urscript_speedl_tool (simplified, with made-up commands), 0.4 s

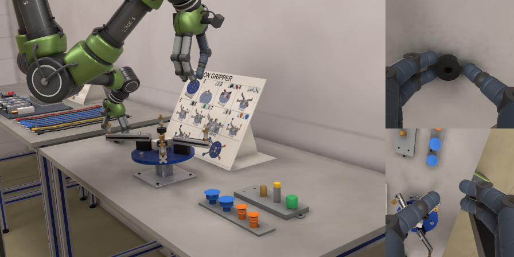R -5 144 1059, 0 100 0, -59 0 -81, 23, tips 0 -20 145, 12 20 147, -12 20 146. L -315 468 1752, -1 100 0, -90 -1 44, 30, tips 0 24 145, 12 -23 147, -12 -23 147. Base. Camera 490, -1 25 97, 100 5 0

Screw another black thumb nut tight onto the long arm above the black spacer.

right: speedl(in_tool([0.000, 0.000, 0.000, 0.00, 0.00, 0.00]), a=5)
right: rq_move(208)
right: set_thumb([0.000, 0.000, 0.000])
right: set_index([0.000, 0.000, 0.000])
right: set_middle([0.000, 0.000, 0.000])
left: speedl(in_tool([-0.001, 0.001, 0.002, 0.00, 0.00, 0.00]), a=5)
left: rq_move(240)
left: set_thumb([0.000, -0.013, 0.000])
left: set_index([0.000, 0.015, 0.000])
left: set_middle([0.000, 0.017, 0.000])
set_base([0.000, 0.000, 0.000])
